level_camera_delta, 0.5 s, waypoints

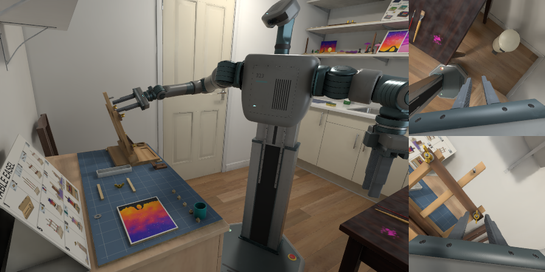R -472 254 1241, -82 28 -50, -54 -67 51, 46. L 475 306 547, 0 100 0, -27 0 -96, 30. Base. Camera 1324, 2 31 95, 100 -5 0

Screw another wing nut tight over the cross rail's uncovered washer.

R514495509624458576500 L500500500500500500500 B500500500
